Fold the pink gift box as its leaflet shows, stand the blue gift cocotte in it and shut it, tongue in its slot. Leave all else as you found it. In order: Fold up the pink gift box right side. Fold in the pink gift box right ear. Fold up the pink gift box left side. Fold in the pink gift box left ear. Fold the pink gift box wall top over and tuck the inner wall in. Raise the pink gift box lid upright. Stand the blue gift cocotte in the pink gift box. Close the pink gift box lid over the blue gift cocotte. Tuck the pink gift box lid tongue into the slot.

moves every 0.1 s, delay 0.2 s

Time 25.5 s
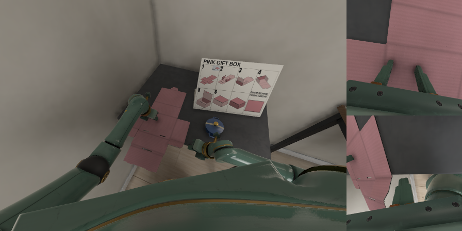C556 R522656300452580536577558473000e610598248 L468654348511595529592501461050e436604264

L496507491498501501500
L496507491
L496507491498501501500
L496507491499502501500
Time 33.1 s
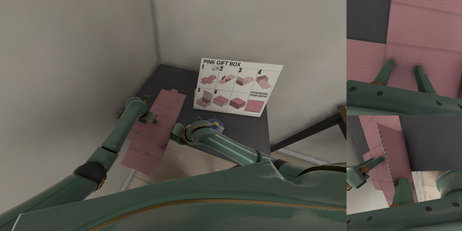C556 R499641312452580535577558473000e588609262 L466654344512595529591501458050e433606260

R494499502
R494499502
R493500502
R493500502
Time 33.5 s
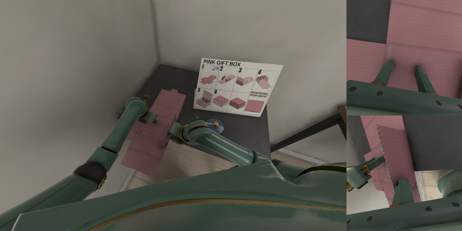C556 R496640313452580536577558473000e585610263 L466654343512595529591501458050e433606260

R494501502
R494501502
R493501503
R493502503
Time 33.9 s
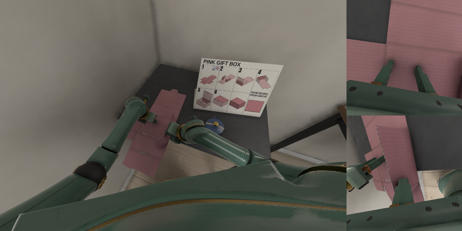C556 R494641313452580536577558473000e583611263 L466654343512595529591501458050e433606260

R493502503
R499500501500500500500
hold
hold
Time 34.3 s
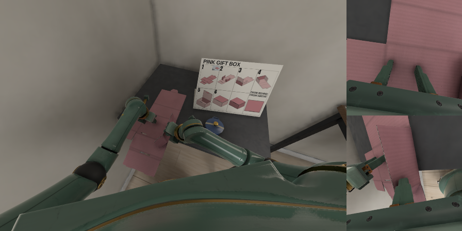C556 R492641314452580536577558473000e581611264 L466654344511595529591502458050e433606260

hold
hold
hold
hold
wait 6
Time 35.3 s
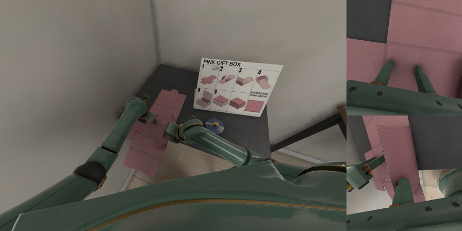C556 R493641313452580535577558473000e582611264 L466654344512595529591502458050e433606260

hold
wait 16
R500500502
R504500500500501501500
R509500498
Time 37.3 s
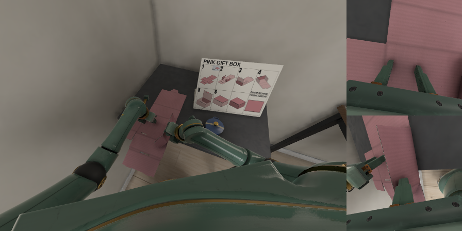C556 R493641313452580535577558473000e582611264 L466654344512595529591502458050e433606260

R511500496501501500500
R511500496
R512502496500501499500
R513503496499501498500
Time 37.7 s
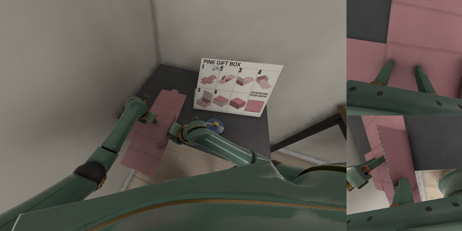C556 R497641312452580537576559473000e585610262 L466654343512595529591502458050e433606260

R513503496
R512502496499500498500
R511499495499499495500
R510496495499497493500
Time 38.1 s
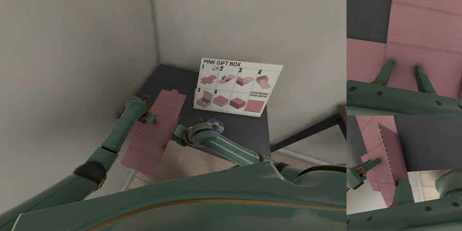C556 R503641310454581536577556471000e591609259 L466654343512595529591502458050e433606260

R508493495499496492500
R508493496499497492500
R508493496499497492500
R507494495498497492514
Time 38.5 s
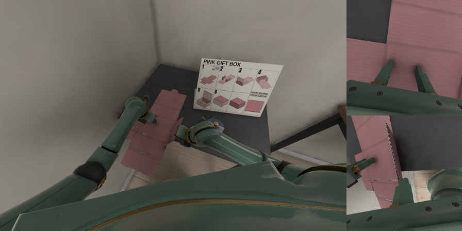C556 R506639308461586534584548474000e591608261 L466654343512595528591502458050e433606260

R501492496499496493507
R496491497499495493506
R494491497499495493500
R494490497500496493505
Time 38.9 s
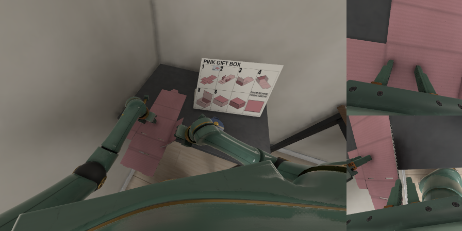C556 R508636306469590530590538478004e589608263 L466654343512595528591502458050e433606260

R494490497500495493500
R494491497499495493521
R491495498499493492500
R487498500499490490522e475499516
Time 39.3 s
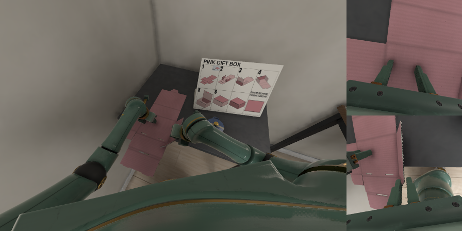C556 R506632305476593528595529485026e581610268 L466654343512595529591502458050e434606260

R485499501499489490500e473498518
R486499500499490490500e475498514
R492499500499494494500e484499507
hold
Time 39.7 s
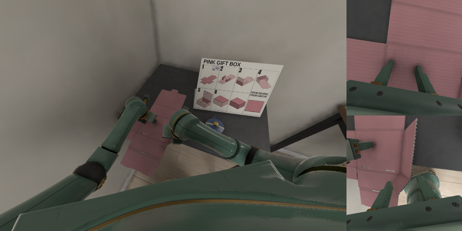C556 R500631304488596523599513500055e568609275 L466654343512595528591502458050e434606260

R500500500
R500500500500500500500
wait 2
R501502500
R502505500
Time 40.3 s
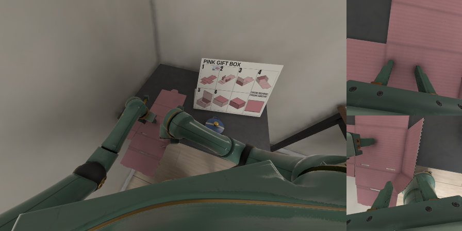C556 R499630304489597523599511502055e567609276 L466654343512595528591502458050e434606260

R502506500
R502505500500499500500
R502505500
R502505499
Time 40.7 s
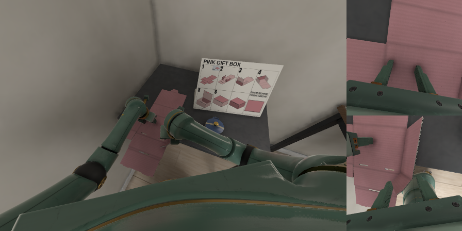C556 R500632304489597523599511502055e568610275 L466654343512595528591502458050e434606260

R502505499
R501505500500499499500
R499505500500498499500
R498505501
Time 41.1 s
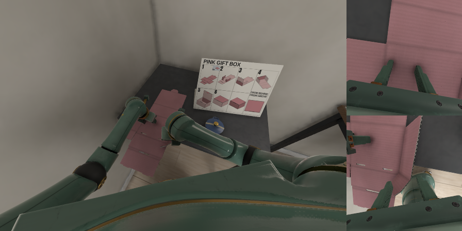C556 R501635304489597523599511503055e570610274 L466654343512595528591502458050e434606260

R498506501500498500500
R498506501
R498505500500498499500
R498504500500497499500
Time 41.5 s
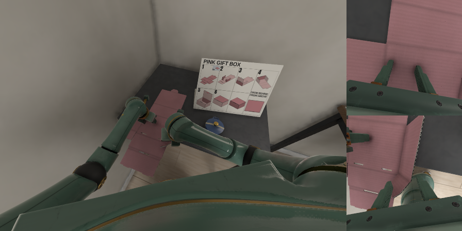C556 R500637304489597523599510506055e570610275 L466654343512595528591502458050e434606260

R496504500500497500500
R496504501501496499500
R496503501501495499500
R495503501500494499500
